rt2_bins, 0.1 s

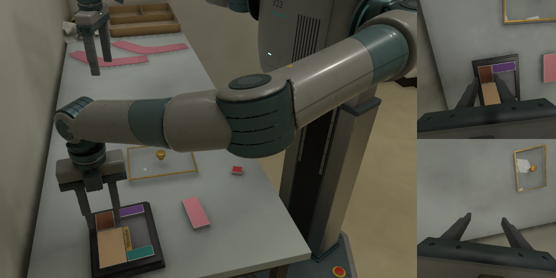R 445 -456 1014, -1 1 -100, 71 70 0, 90. L 661 -31 851, 0 1 -100, -94 35 0, 47. Base. Camera 820 553 1465, -50 -64 -58, -79 61 0

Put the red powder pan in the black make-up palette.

0 128 128 128 128 128 128 76 126 128 133 128 127 127 160 128 128 128
